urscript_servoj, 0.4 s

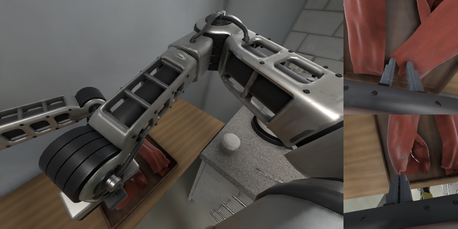R joints 99 3 -98 126 -102 77 -77, 250 66 111, 19 16 -97, 40 -91 -7, 2. L joints 78 25 -91 96 -106 86 -84, 444 74 32, 7 5 -100, -40 92 2, 23. Torso joints 483. Base. Head -22 45. Camera 115 -30 449, 66 -27 -71, -38 -93 0
servoj([1.7230, 0.0479, -1.7148, 2.2030, -1.7855, 1.3452, -1.3513]) # right
rq_move(251) # right
servoj([1.3651, 0.4375, -1.5964, 1.6811, -1.8511, 1.5063, -1.4712]) # left
rq_move(202) # left
set_torso([0.483])
set_base([0.000, 0.000, 0.0000])
set_head([-0.3844, 0.7847])

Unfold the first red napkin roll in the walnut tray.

servoj([1.7146, 0.0563, -1.7372, 2.1995, -1.8101, 1.3398, -1.3514]) # right
rq_move(255) # right
servoj([1.3815, 0.4324, -1.5833, 1.6831, -1.8267, 1.5287, -1.4703]) # left
rq_move(195) # left
set_head([-0.3832, 0.7847])
